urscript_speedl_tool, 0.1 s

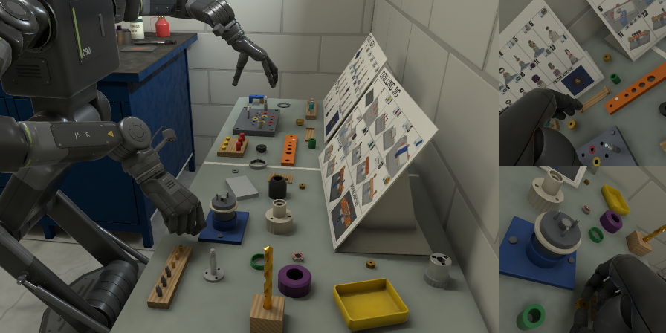R -138 514 695, 0 100 0, 87 0 -48, 2, tips 18 34 106, 18 58 108, 6 44 64, -9 41 57, -21 41 52. L 10 362 1255, 0 100 0, -99 0 15, 96, tips 15 12 123, 21 -106 124, 4 -106 125, -13 -107 122, -28 -104 102. Base. Camera 1334, 0 46 89, 100 1 0

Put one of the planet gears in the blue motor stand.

speedl(in_tool([0.098, 0.050, -0.191, -0.06, -0.04, 0.25]), a=5) # right
rq_move(255) # right
set_thumb([0.000, 0.000, 0.000]) # right
set_index([0.000, 0.000, 0.000]) # right
set_middle([0.000, 0.000, 0.000]) # right
set_ring([0.000, 0.000, 0.000]) # right
set_little([0.000, 0.000, 0.000]) # right
speedl(in_tool([0.000, 0.000, 0.000, 0.00, 0.00, 0.00]), a=5) # left
rq_move(0) # left
set_thumb([0.000, 0.000, 0.000]) # left
set_index([0.000, 0.000, 0.000]) # left
set_middle([0.000, 0.000, 0.000]) # left
set_ring([0.000, 0.000, 0.000]) # left
set_little([0.000, 0.000, 0.000]) # left
set_base([0.000, 0.000, 0.00])
